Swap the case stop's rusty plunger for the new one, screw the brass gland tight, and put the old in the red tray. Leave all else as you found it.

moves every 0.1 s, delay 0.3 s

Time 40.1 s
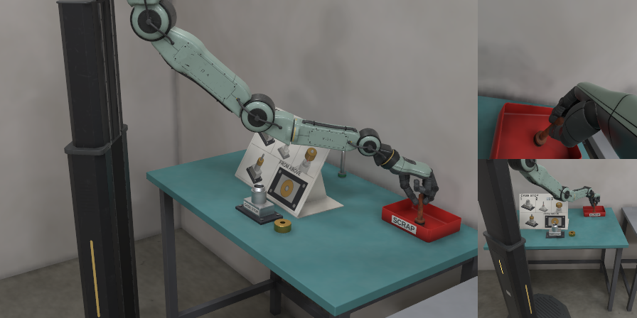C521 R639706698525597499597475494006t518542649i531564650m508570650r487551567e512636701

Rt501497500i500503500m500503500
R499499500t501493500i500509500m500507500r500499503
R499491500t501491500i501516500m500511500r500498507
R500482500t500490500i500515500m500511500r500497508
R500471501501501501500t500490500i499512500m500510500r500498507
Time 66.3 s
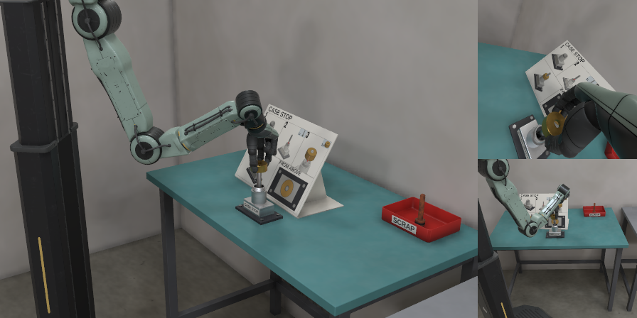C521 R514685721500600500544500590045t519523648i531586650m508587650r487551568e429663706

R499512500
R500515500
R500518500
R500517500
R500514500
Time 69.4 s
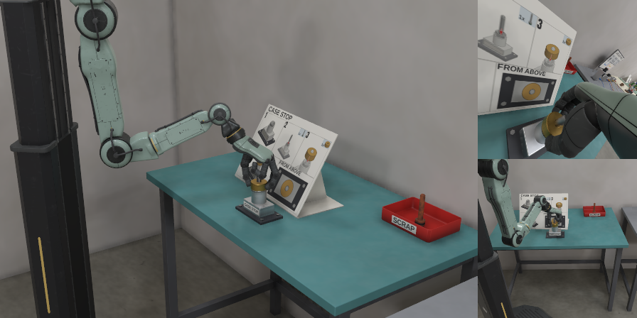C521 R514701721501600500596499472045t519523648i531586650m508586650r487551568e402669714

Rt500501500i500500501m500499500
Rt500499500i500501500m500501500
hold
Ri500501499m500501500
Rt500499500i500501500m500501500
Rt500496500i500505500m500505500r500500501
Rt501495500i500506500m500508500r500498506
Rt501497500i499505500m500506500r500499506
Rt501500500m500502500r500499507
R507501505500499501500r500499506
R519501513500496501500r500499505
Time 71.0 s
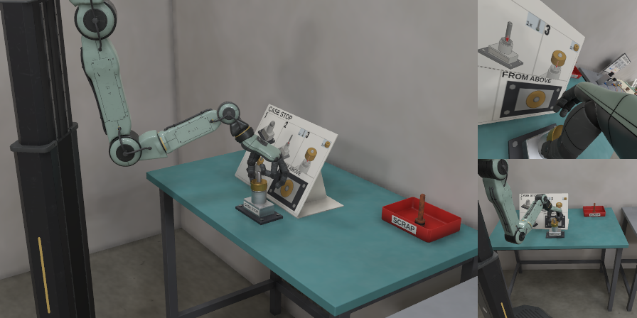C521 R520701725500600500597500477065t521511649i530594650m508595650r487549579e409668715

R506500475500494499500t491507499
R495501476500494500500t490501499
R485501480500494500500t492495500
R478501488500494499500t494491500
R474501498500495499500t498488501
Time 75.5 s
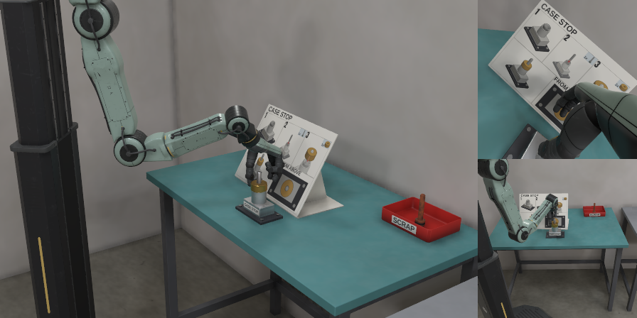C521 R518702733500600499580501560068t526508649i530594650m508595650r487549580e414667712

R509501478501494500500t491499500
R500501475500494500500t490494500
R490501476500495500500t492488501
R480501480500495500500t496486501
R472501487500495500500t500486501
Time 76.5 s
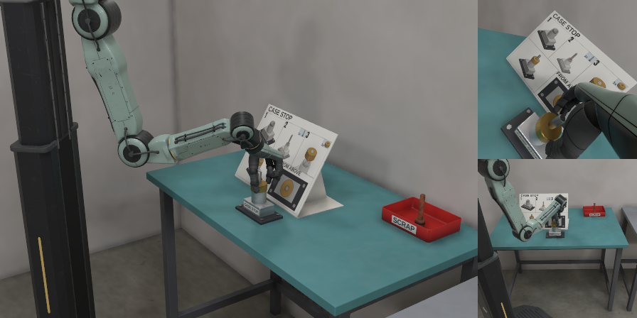C521 R515702721501600500566500575062t515513648i530594650m508595650r487549580e419666709

hold
Rt500502500
hold
R499499500
hold
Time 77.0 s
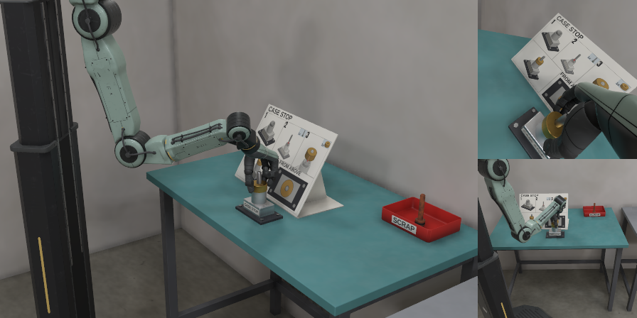C521 R514702721500600500565500576059t519517648i530594650m508595650r487549580e416667709

R500500500
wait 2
Rt500503500i500497500m501496500
Rt500505500i500495500m501495500
Rm500495500
Rt500504500i500495500m500495500
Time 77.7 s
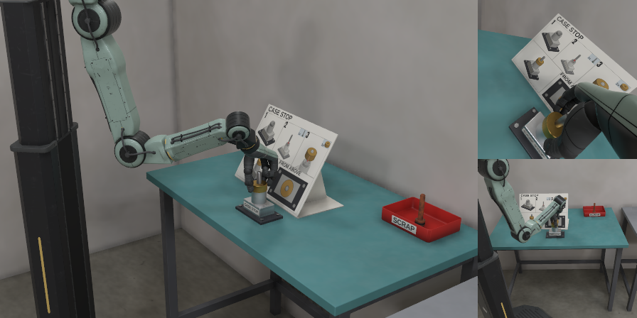C521 R513702721500600500565500576059t519517648i530594650m508595650r487549580e416667709

Rt500503500i500496500m500499500
Rt500499500i500499500
Rt501510498i500496499m500494498r500500499
Rt502522496i499491498m499489497r500500496
Rt502530493i499486497m499485495
Rr500500496
R500500500500504500500t502529493i498485497m500484495r500500497
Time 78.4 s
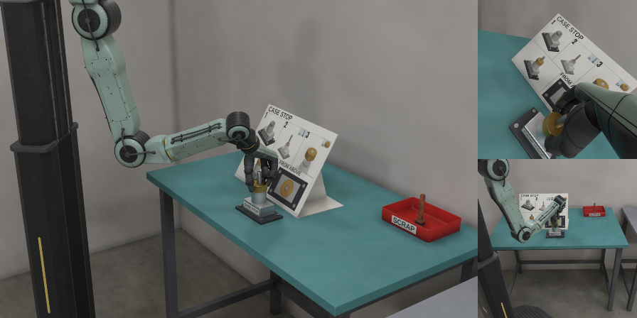C521 R513702721500600500565500576048t520522648i531589650m508590650r487549580e416667709

R500500500500512500500i498485497r500500497
R500499500500518499500m500484496r500500497
R500500500500519499500t503530492r500501497
R500500500500519500500
R500500500500519500500r500501497
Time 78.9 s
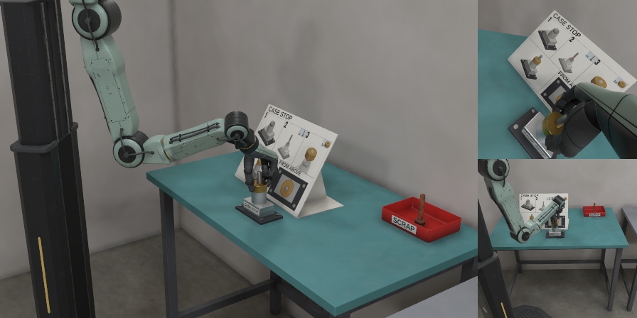C521 R513702721499600500571500570045t519524648i531587649m508588649r487549574e414667710

R500500500500519500500
R500500500500519499500
R500500500499519499500r500501498
R500500500499519500500
R500500499500519500500
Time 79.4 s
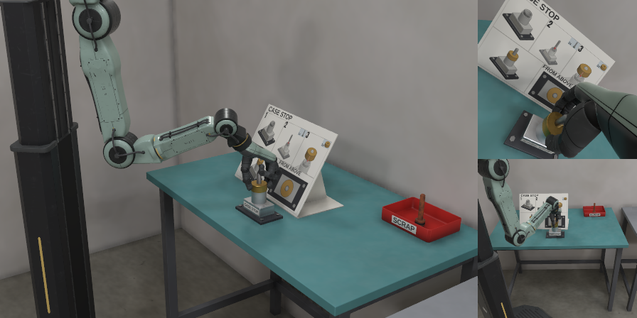C521 R513702721500600500590500543045t519524648i531587650m508588650r487550570e406668712

R500500499500519500500
R500500499500519500500t507530493r500501500
R500500499500520500500
R500500499500520500500
R500500499500520500500t509530493
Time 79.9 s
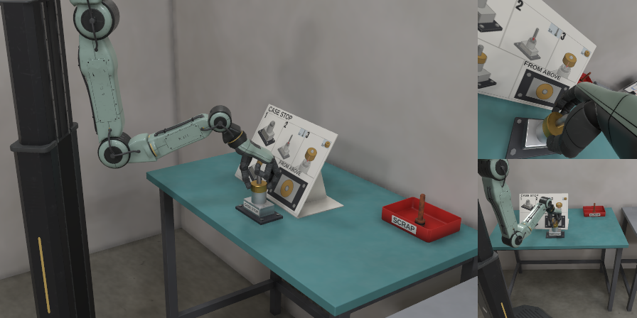C521 R513702721500600500600500504044t516524648i532587650m508588650r487551567e401669713

R499500498499520500500
R499500499500520500500t515530493i496486497m499484495
R500500500500520501500
R500500501500520501500t517530493i497485497
R500500503500518500500
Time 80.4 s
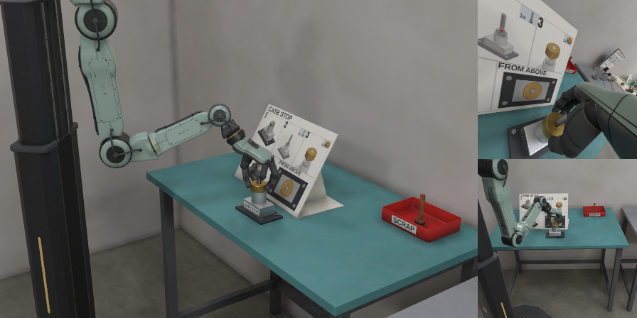C521 R514702721500600500596500472044t513524648i532586650m508588650r487552567e401669714

R501500504500513500500t519530492i496483496m500489496
R502499505500509500500
R503499505500507500500t520529492i497482496
R503499506500507501500
R503499506501507501500t522529492m499490497
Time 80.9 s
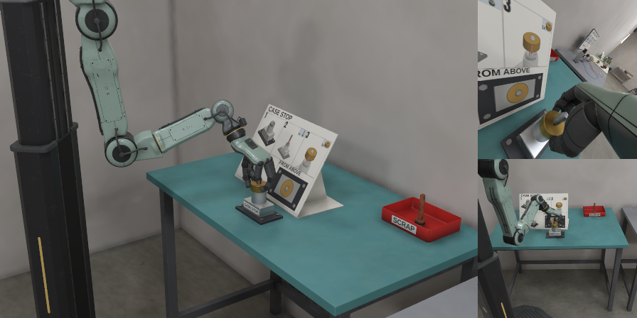C521 R513702720500600500581499441041t511526648i531588650m508584649r487552567e405668715

R504499506501508500500
R504499506501508500500t524528492i497481495
R504499507501507500500t510526493i498485496
R505499507500507500500
R505499507500508500500
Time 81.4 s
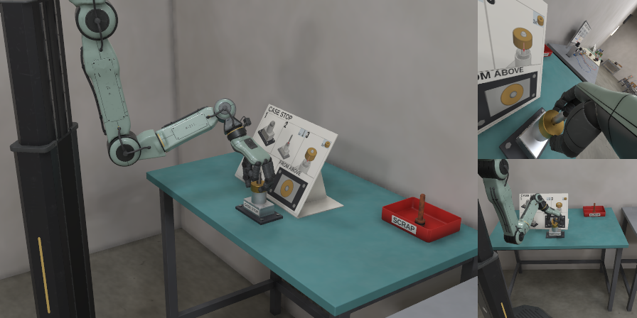C521 R512702719500600499573500432038t511528647i531588650m507582648r487552567e407668716

R504499506501508500500t515524495m501492497
R504499506501510500500
R504499506501515500500t518524495i497485497m501491497
R504499506501519500500
R505498506501519500500t517523495
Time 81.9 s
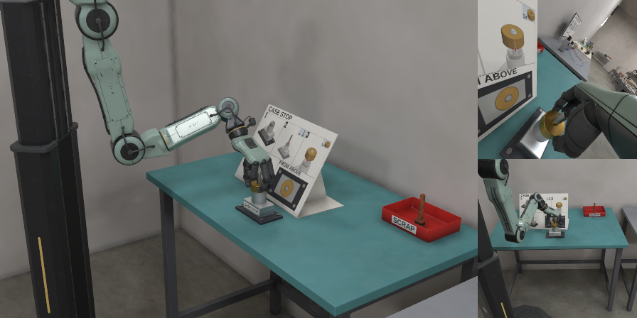C521 R512702720500600499564499423036t505530646i532588650m507582648r487552567e410668717

R506498506501515500500
hold
hold
hold
R501500501500500500500
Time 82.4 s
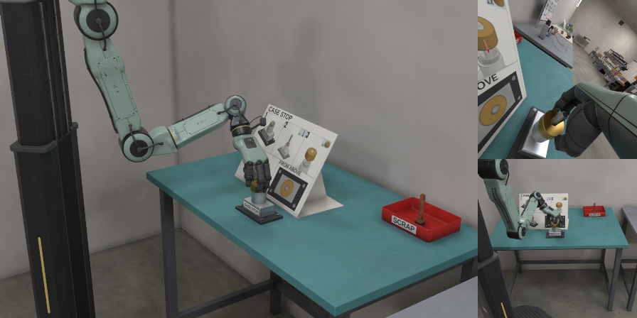C521 R512702720501600499541499409032t502532645i531586650m508581648r487552567e417666720

hold
Rt517525494i498481496m499490498
hold
R501501500500500500500
Rm500493497
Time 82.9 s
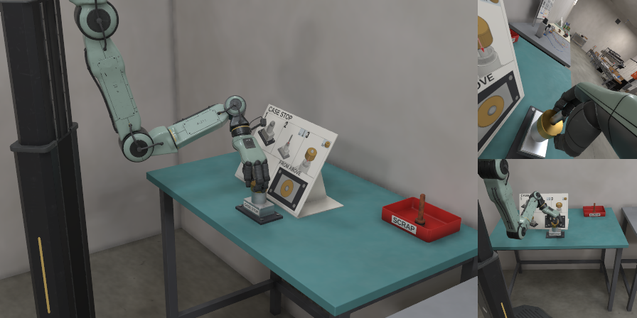C521 R511702719501600499538498407029t505534645i531586650m508577647r487552567e416666720

Rt516525494i497480496m500493498
hold
hold
R508499507502501501500t514519495i497483495m500499499r500499501
R513497511502502501500t513501501i498496498m501512503r500498505
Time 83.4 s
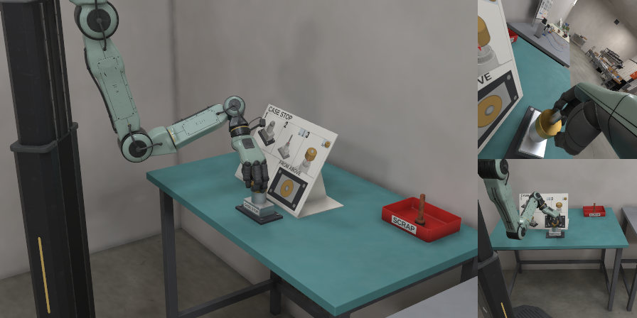C521 R510702718501600498537498407021t506538645i532584650m507570646r487552567e416667720

R513497511502500500500t511481503i499510499m501526504r500500508
R512497510502497500500t512474504i500514500r500498510
Rt515474503i500514499m500519501r500498508
Rt513484501i500508500
R499501498500500500500t505495500i500502500
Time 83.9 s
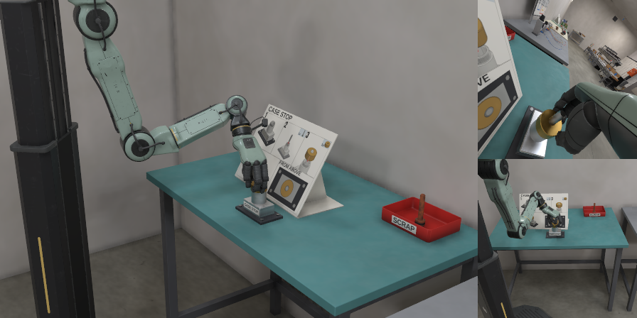C521 R511702719500600499535499406029t503536645i531587650m508580649r487550572e418666721

R498498498t501502500
R499491500
R501482501i500499500
R501471501500499500500
R500464500500498500500
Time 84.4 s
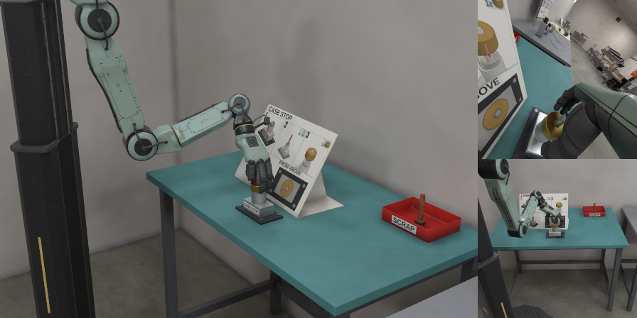C521 R513702721500600500537500407070t521510648i531600650m508599650r487548580e419666721

R499471500499492498500
R498483500497485497500
R498489500497482496500
R499489501497482495500
R498489500497483495500
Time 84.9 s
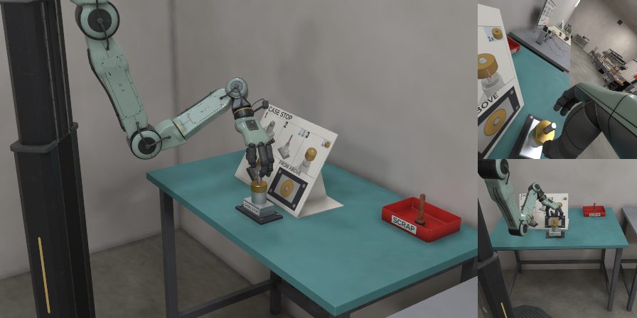C521 R514687721502600499542499409067t520513648i531599650m508599650r487548580e421665722

R497489500498483496500
R497489500498483496500
R497489500497482495500
R496489499497482495500
R495489499498483495500
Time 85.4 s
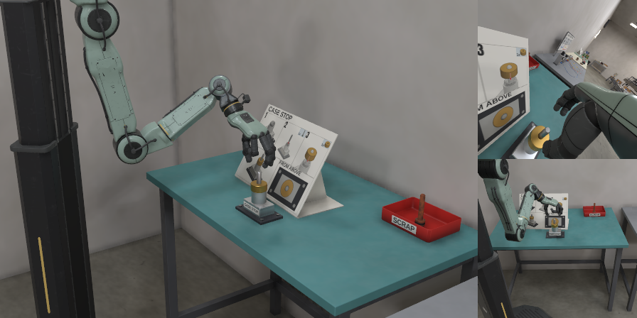C521 R513680721511599496569490429067t520513648i531599650m508599650r487548580e411668718

R495489500498483495500
R495490499497483495500
R494490499497483495500
R493490499498483496500
R493490499498483496500
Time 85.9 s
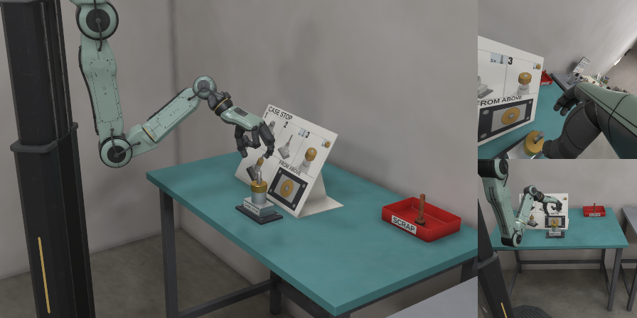C521 R511674721521598496588480457067t520513648i531599650m508599650r487548580e399669714

R494491499498483495500
R493492499498484495500
R493493499498486496500
R495496499498489498500
R497497499499493498500
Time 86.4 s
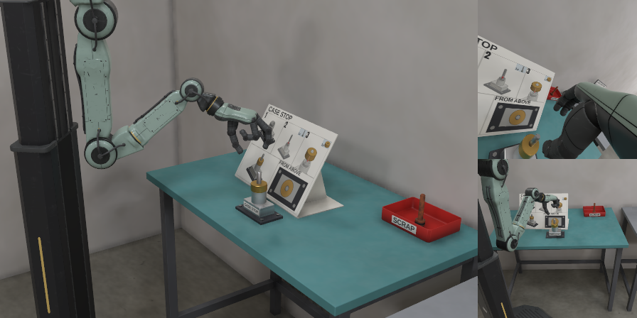C521 R508669721530595499595470489067t520513648i531599650m508599650r487548580e389669712

R499498500500497499500
hold
hold
hold
hold
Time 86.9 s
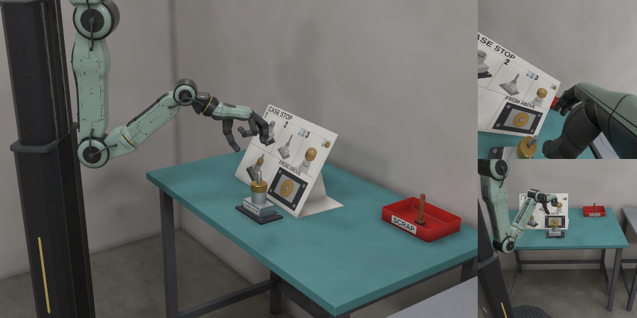C521 R506666720534594502594465507067t520513648i531599650m508599650r487548580e385668713

hold
R501502500
hold
hold
hold
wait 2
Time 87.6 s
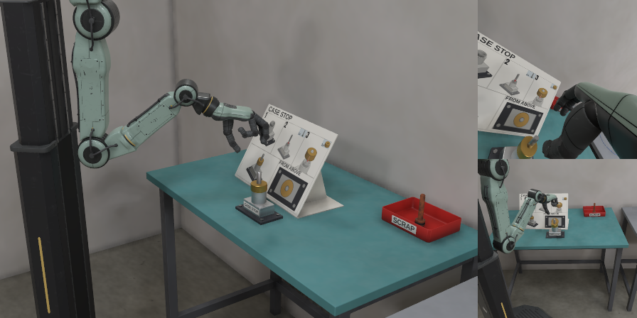C521 R506666721534594502594466507067t520513648i531599650m508599650r487548580e385668713

hold
hold
hold
hold
hold
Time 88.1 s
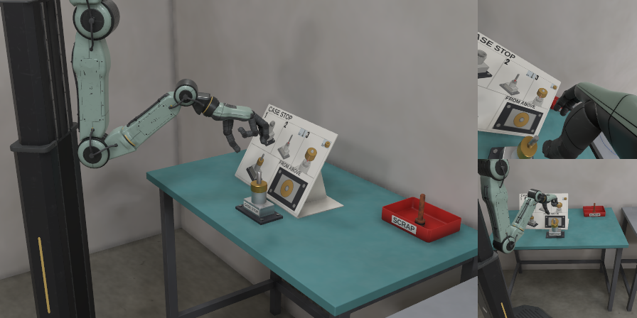C521 R506666721534594502594466507067t520513648i531599650m508599650r487548580e385668713

hold
hold
hold
hold
hold
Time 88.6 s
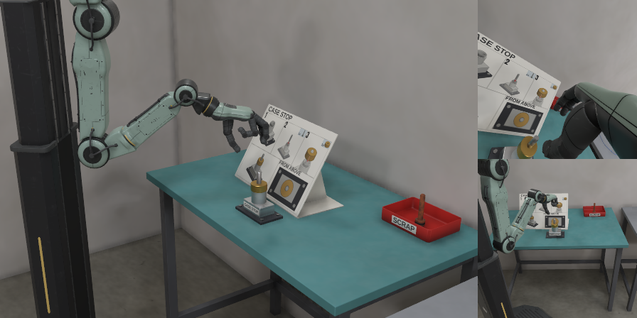C521 R506666721534594502594466507067t520513648i531599650m508599650r487548580e385668713

done
